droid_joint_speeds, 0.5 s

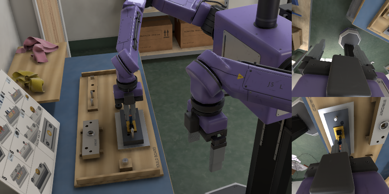R joints 118 37 54 111 -53 -78 8, 457 -139 88, 0 0 -100, 98 -21 0, 11. L joints 154 66 46 120 -24 -116 84, 401 286 269, 0 0 -100, 0 -100 0, 94. Torso joints 730. Base. Camera 707 806 837, -26 -78 -57, -94 35 -5

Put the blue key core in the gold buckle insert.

[-0.02, 0.00, -0.02, 0.00, -0.04, 0.03, -0.01, 1.00, 0.00, 0.00, 0.00, 0.00, 0.00, 0.00, 0.00, 0.00, 0.000, 0.000, 0.000, 0.000]
